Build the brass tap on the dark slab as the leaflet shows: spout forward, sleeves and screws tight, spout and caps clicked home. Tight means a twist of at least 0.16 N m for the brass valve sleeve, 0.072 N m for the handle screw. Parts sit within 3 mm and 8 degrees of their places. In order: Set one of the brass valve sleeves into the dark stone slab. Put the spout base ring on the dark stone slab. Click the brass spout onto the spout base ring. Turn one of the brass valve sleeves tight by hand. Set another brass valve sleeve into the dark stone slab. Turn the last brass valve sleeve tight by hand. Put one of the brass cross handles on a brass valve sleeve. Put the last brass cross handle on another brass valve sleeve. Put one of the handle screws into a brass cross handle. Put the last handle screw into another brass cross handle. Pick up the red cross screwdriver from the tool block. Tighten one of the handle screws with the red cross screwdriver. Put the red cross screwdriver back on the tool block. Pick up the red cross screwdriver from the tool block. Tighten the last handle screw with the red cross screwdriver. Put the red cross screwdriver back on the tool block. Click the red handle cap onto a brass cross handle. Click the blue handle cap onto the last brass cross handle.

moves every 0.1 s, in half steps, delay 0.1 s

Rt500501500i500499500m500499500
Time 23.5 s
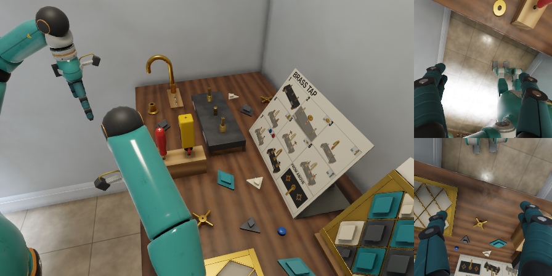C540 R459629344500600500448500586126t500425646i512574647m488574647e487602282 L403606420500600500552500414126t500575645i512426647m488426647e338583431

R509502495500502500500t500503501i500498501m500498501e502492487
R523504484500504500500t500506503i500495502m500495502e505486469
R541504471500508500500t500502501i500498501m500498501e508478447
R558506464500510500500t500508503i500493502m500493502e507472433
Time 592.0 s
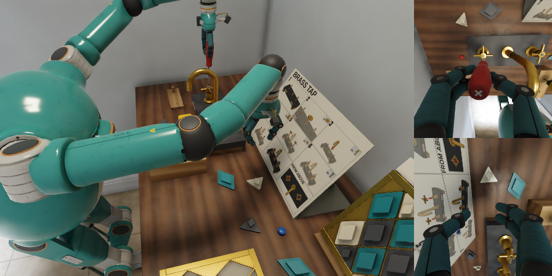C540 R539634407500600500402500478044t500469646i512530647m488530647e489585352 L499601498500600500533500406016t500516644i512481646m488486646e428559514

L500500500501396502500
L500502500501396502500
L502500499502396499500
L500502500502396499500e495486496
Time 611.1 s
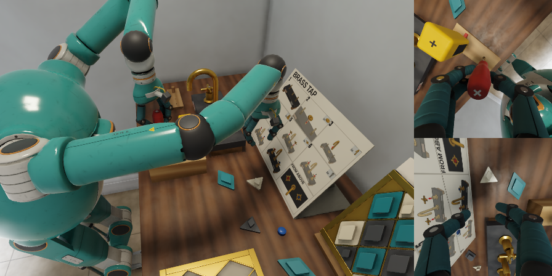C540 R539634407500600500402500478044t500469646i512530647m488530647e489585352 L459616406506600500432504427015t500515644i512480647m488486646e446544478

hold
L500502500
L500506500
L500512500
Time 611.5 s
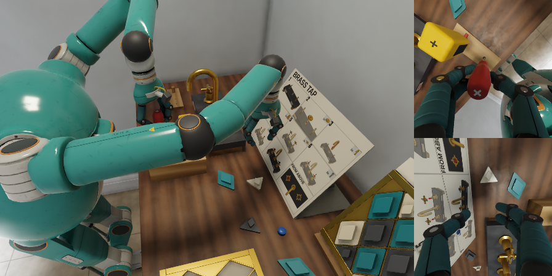C540 R539634407500600500402500478044t500469646i512530647m488530647e489585352 L459617406506600500432504426015t500515644i512480647m488486646e446544478

L500514500
L500512500
L498508501
hold
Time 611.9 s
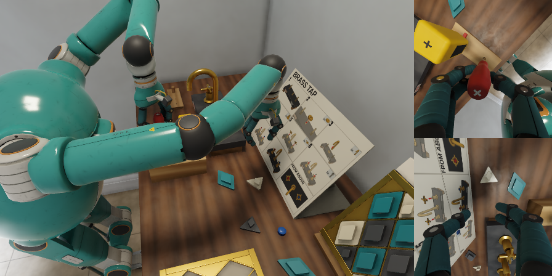C540 R539634407500600500402500478044t500469646i512530647m488530647e489585352 L459620406506600500432504427015t500515644i512480647m488486646e447545478

hold
hold
L500506500
L500512500t500477489i500527488
L501520497
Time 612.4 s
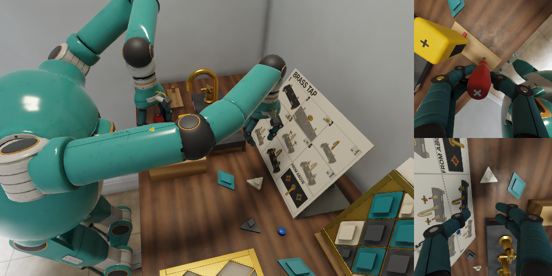C540 R539634407500600500402500478044t500469646i512530647m488530647e489585352 L459621406506600500432504426015t500515644i512480647m488486646e448546478

L501526497
L499532498
L498536501
L497536499
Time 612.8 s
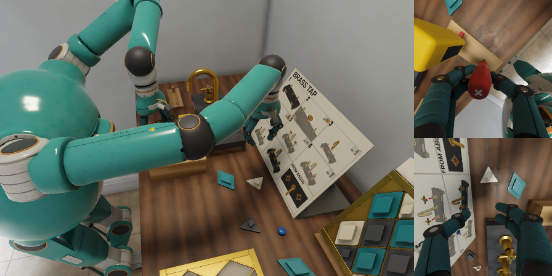C540 R539634407500600500402500478044t500469646i512530647m488530647e489585352 L459628406506600500432504427015t500516644i512480647m488486646e450549477

L497530499e506506494
L498522501
L498512501
hold
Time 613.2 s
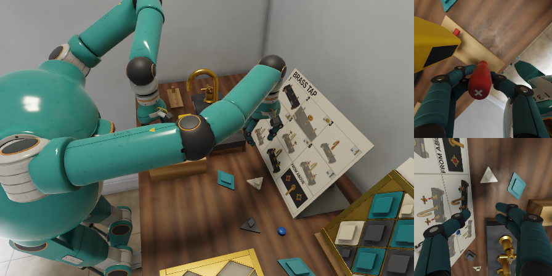C540 R539634407500600500402500478044t500469646i512530647m488530647e489585352 L459633406506600500432504427015t500516644i512480647m488486646e451550476

hold
L500500500
hold
Lt500482492i500520492m500512495
Lt500494498i500507498m500504499
Lt500501500i500499500m500499500
Lt500502500i500498500m500498500
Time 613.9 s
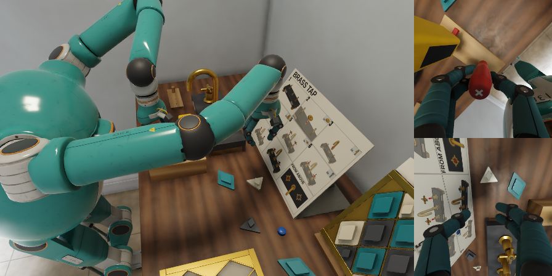C540 R539634407500600500402500478044t500469646i512530647m488530647e489585352 L458633406506600500432504427018t500518645i512480647m488485646e451550476

Lt500502500i500497500m500497500
Lt500503500i500496500m500496500
Lt500507500i500495500m500491500
Lt500506500i500497499
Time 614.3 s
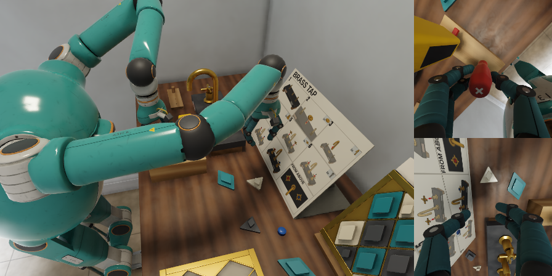C540 R539634407500600500402500478044t500469646i512530647m488530647e489585352 L459633406506600500432504427026t500522645i512475647m488481646e451550476

Li500500499
hold
Li500501500
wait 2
L502500499500496500500
L503502498501492502500
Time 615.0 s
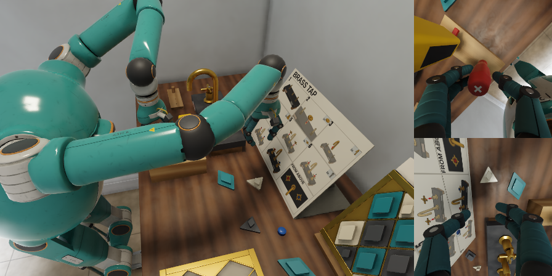C540 R539634407500600500402500478044t500469646i512530647m488530647e489585352 L459633406506600500433504426033t500526645i512475646m488475646e451550476

L505504497500490504500
L506504499501488506500
L504506500501486506500
L503508498501484506500
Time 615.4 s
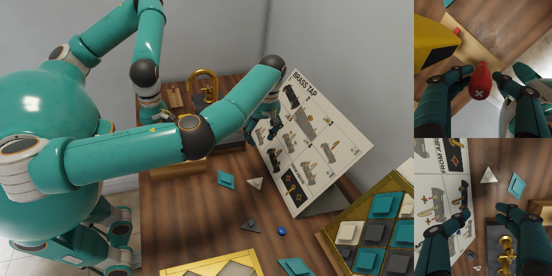C540 R539634407500600500402500478044t500469646i512530647m488530647e489585352 L460634405502600501439503421033t500526645i512475646m488475646e452551475

L502512496501488506500
L502518499500494504500
L501522502501496502500
L501524502500496500500
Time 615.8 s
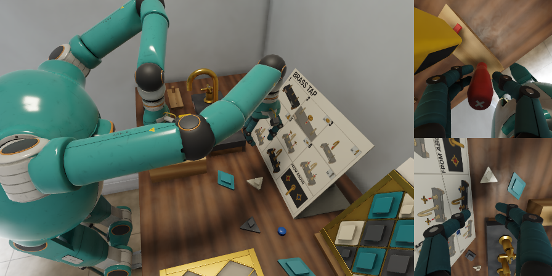C540 R539634407500600500402500478044t500469646i512530647m488530647e489585352 L460637405498600502445501416033t500526645i512475646m488475646e454554474

L501520502
L500516500
L500510500
hold
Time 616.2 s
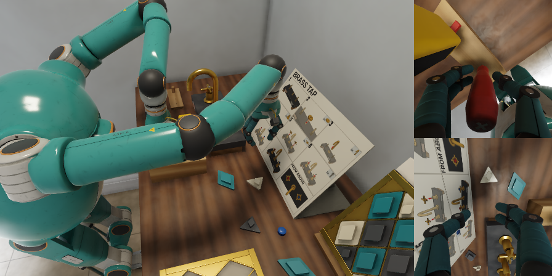C540 R539634407500600500402500478044t500469646i512530647m488530647e489585352 L460641405498600502446501416033t500526645i512475646m488475646e455556474

hold
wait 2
L502502499
L501504497
L499504498
